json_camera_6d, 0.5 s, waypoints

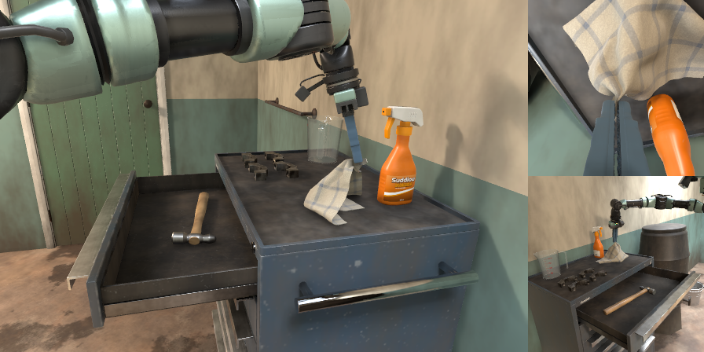R 193 -42 699, 26 94 24, 21 -29 93, 2. Camera 405, 2 -95 -30
{"arm": {"position": [0.193, -0.042, 0.699], "rotation": [-0.941, 0.195, 0.276, 0.212, -0.295, 0.932], "gripper": 0.002}}

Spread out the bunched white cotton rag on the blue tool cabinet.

{"arm": {"position": [0.138, -0.094, 0.706], "rotation": [-0.943, 0.074, 0.324, 0.292, -0.283, 0.914], "gripper": 0.000}}
